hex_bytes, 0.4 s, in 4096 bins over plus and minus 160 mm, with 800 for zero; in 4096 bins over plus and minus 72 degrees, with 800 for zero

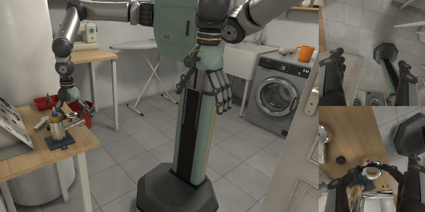R -386 513 902, 0 100 0, 94 0 35, 46, tips 0 -33 144, 23 89 140, 0 31 146, -23 87 141. L 125 241 556, 0 100 0, -73 0 69, 126, tips 0 76 145, 23 -74 147, 0 -74 147, -23 -74 147. Base. Camera 573, 2 44 90, 100 -5 0

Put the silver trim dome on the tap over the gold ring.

63E7302D9803805844C158008008008007F38088008008008007CF8147FF8047FE800800800000800800800800800800800800800800800800800800800
